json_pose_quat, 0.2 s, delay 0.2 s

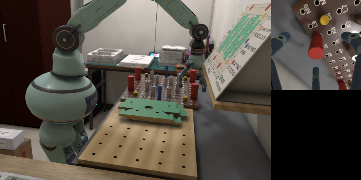R 580 94 966, 5 0 -100, -54 84 -2, 116, tips 0 -66 146, 57 33 147, -57 33 147. Base. Camera 500 -1054 1311, -17 93 -32, 98 19 3
{"arm": {"position": [0.580, 0.094, 0.966], "rotation": [0.025, -0.283, 0.959, -0.006], "gripper": 0.116, "thumb": [0.000, -0.066, 0.146], "index": [0.057, 0.033, 0.147], "middle": [-0.057, 0.033, 0.147]}, "base": [0.000, 0.000, 0.000]}

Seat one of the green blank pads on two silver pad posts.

{"arm": {"position": [0.545, 0.061, 1.001], "rotation": [0.022, -0.248, 0.968, -0.004], "middle": [-0.057, 0.033, 0.146]}}
